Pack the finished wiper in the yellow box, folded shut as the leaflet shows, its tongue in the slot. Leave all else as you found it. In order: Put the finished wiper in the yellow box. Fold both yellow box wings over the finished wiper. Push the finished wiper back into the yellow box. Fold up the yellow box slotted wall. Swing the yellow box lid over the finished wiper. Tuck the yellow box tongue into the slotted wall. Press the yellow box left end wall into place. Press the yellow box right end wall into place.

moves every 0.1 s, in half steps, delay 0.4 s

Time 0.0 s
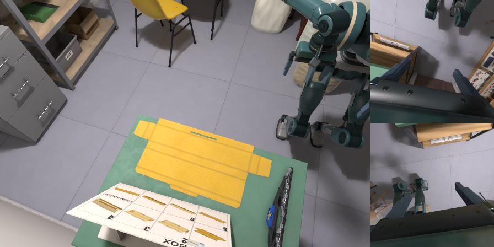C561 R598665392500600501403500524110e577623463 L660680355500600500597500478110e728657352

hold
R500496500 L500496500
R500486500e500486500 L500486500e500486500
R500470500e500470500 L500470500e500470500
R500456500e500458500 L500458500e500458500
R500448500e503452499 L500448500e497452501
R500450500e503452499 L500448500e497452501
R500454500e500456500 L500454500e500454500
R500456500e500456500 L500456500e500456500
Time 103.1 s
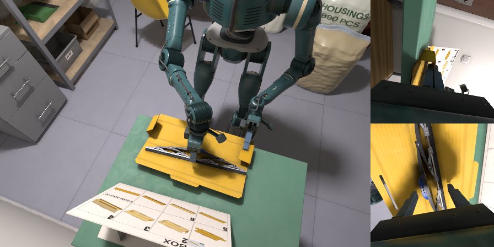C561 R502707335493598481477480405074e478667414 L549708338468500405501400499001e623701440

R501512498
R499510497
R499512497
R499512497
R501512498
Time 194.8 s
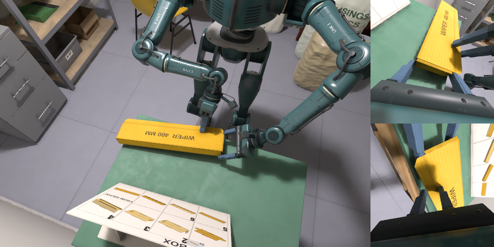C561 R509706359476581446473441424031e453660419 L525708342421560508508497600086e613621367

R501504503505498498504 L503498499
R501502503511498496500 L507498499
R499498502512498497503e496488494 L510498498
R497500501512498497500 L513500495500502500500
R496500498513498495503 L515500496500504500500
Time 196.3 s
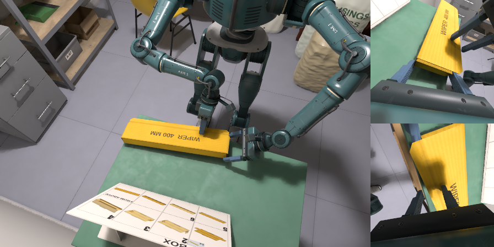C561 R509706359484591461472458413049e453657418 L531709340421560510510497599085e615622368

R501504498507500499500 L512502497
R501502498507498499500 L512502497
R498502499507500499504 L512502497
R496504498507500499500 L511502496501502503500
R499504497507500499500 L511502496
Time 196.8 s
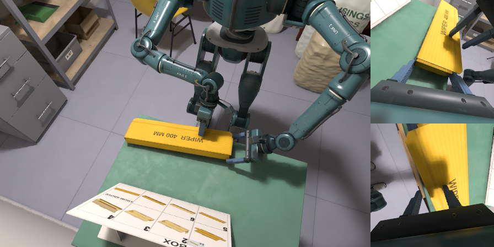C561 R509707358486593467472464411052e453657418 L534709339420559511512497599085e616623368

R499502497507500499500 L513502495499504502500
R498502499507500499504 L513502495
R498502499507500499500 L512502497
R499502497505500498500 L512502497502502501500
R499502497505500498500 L513502495
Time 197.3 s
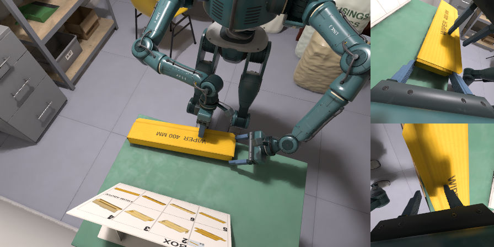C561 R509707358487595473472470409056e454656417 L536710338420558512513497599085e617624368

R498502499507500499504 L511502494500504500500
R498502499508500497500 L511502496
R498502499508500497500 L510502498499502502500
R498500499507500499500 L511502496501502503500
R498500499507500499500 L511500494
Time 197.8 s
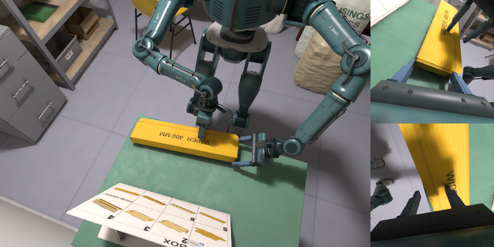C561 R508707358489597478472476407064e455656416 L539711337420558514514497599085e618625368

R499502497506500496500 L511500494
R499502497505500498500 L511502496499502502500
R499500497507500499500 L512502497
R499500497508500497500 L512502497500504500500
R497500497508500497500 L512502497500504500500
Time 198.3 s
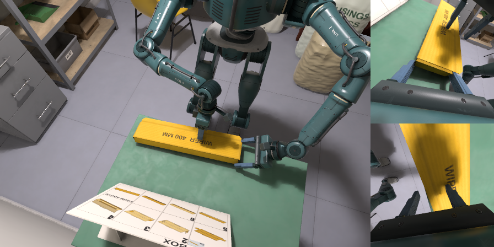C561 R508707357491598485472483406064e456656415 L542712336420557515516497599085e618626368

R496500498508500497500 L511502496
R497498497507500499500 L512502497
R497498497510500498500 L512502497499504502500
R497500497510500498500 L512502497
R496500498510500498500 L512502497
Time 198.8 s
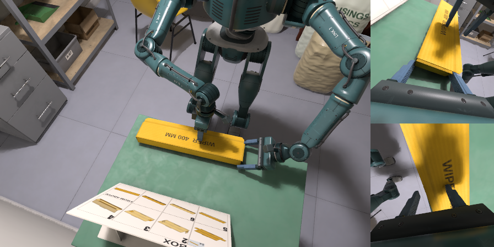C561 R508707357494599491472489404064e458655414 L544712335419557516517497598085e619627368

R496498498511500496500 L513502495
R499498497511500496500 L513502495500504500500
R499498497511498496500 L511502496
R498500499511498496500 L510502498501504503500
R496500500508500497500
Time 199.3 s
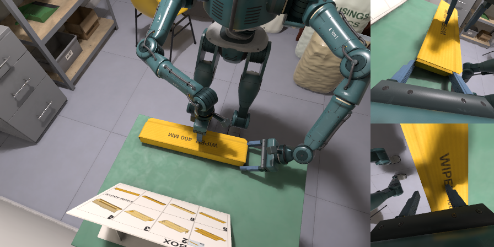C561 R508706356496600499473498404064e460654413 L547713334419556517518497598085e620628369

L504500500499502502500
hold
hold
R499502502502500505500 L500498500500502500514
R499502502505500509500
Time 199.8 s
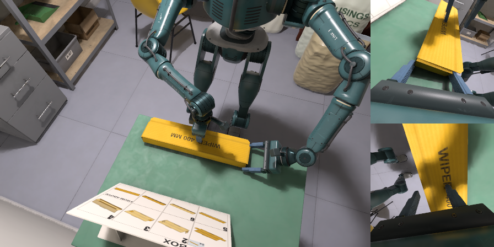C561 R507706356500600507474507404064e462653412 L549714333419556518520496598085e619630369

R501504503
R501504503 L500500500500500500490
R502506501503498499500 L501500498499502502500
R501506498
R498506495502500501500 L500504500499504502500
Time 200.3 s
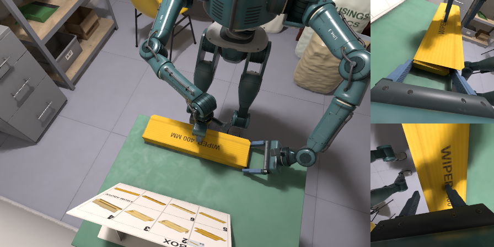C561 R507706356496600509474507404064e463653411 L550714333419556519520496598099e620630369

R497506492500500500496 L500504500499504502500
R498506490 L501504498501504503500
R497504492500500500495 L501502498501504503497
R497504492 L501502498499504502509
R497506492502502501496
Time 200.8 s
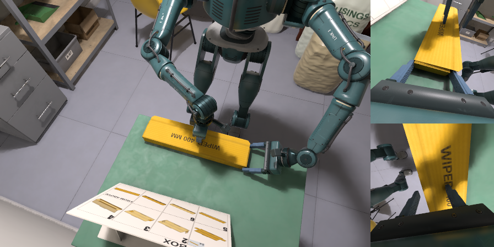C561 R507707356496599510474509404064e465653411 L550714332418554519522498598088e619631369

R497506492 L500502500499504502500
R498506495500500500500 L499500497
hold
hold
hold
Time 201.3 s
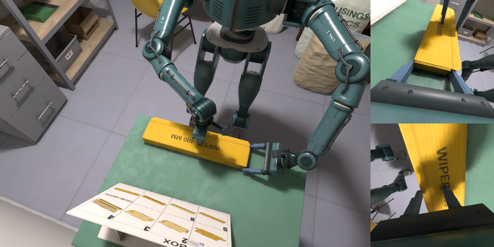C561 R507708353496599510474509404051e466652410 L550714332418553521525499597087e618632368

R498506499498502499500
R498508499494504499497
R498510499486504502500
R498510499483502503500
R497510501484500506500e480502510
R497510501484500506500
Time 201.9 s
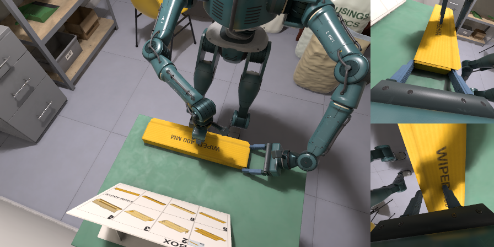C561 R506708353497600508474507404051e466653410 L550714332418553522526499597087e618633368

R499508502484500506500
R500506500488500503500
R498506499493500501500
R497506497497500501505
R496506494
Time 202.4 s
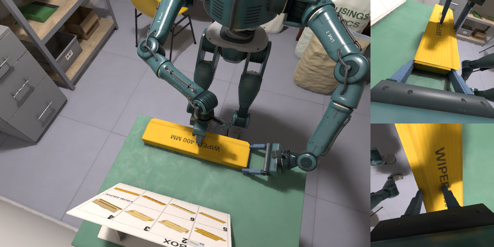C561 R506709353493599493473491404048e461654413 L550714332418553522526499597087e618633368

R497506492499500502509
R496504489
R497506492500500500508
R496504489
R497504492499500502509
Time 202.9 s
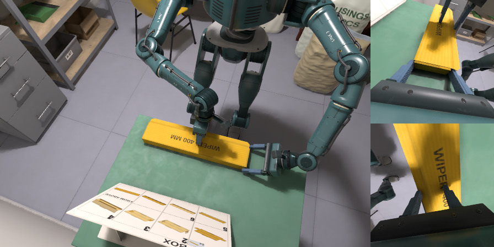C561 R506708352492599488473486405057e459654413 L550714332418553522526499597087e618633368

R496504489
R497506492499500502508
R496504489
R496504489500500500508
R496504489
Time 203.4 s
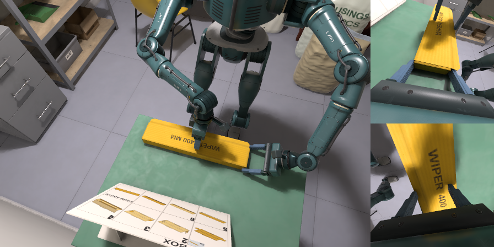C561 R505708349492599488473486405076e460653413 L550714332418553522526499597087e618633368

R497504492497500501507
R496504489497500501500
R497504492499500502505
hold
hold
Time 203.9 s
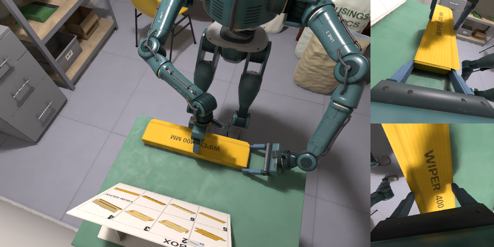C561 R505708347492599489473487405096e462653412 L550714332418553522526499597087e618633368

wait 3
R497504497500500500500
R497506497505500498500
R497508497510502498500
R497508497512502497500
R500510496511500496500
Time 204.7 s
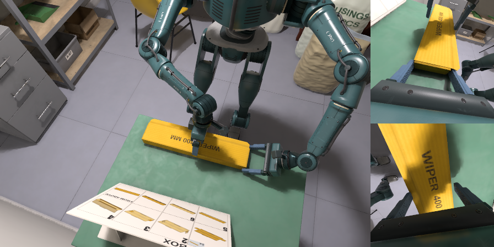C561 R504708346492599489473487404104e463652411 L550714332418553522526499597087e618633368

R500510496508500497500
R499508497505500498500 L500500500502502501500
hold
hold
hold
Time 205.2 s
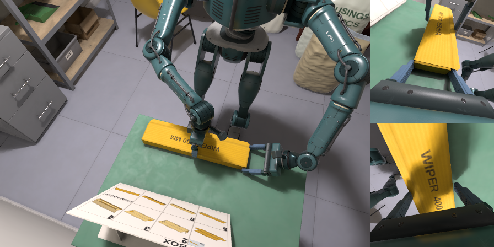C561 R504709346495600500473499404104e467652410 L550714332418553522525499597087e618633368

R499504497497500501496
R499506497
hold
R499508497
R499510497497502501496
R499510497497502501506
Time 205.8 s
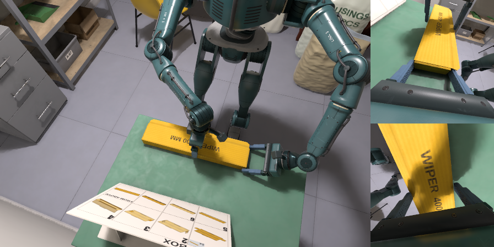C561 R504710346496600502473501404102e468652409 L550714332418552523526499597087e617633368

hold
R500512500
hold
hold
hold
